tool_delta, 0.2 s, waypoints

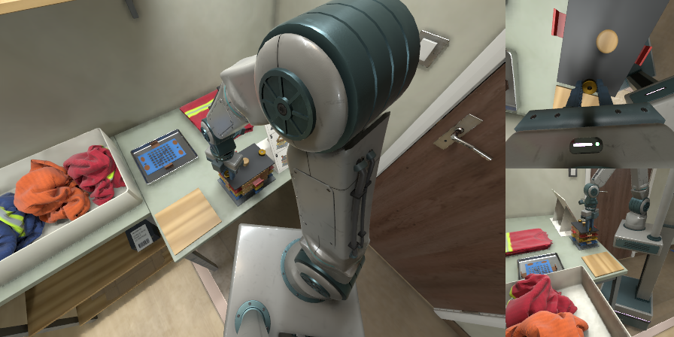R -87 567 342, 0 100 0, 87 0 -49, 26. Base. Head 6 57. Camera 702, 0 84 54, 100 0 0

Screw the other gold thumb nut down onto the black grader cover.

R500501500500500554474 B500500500
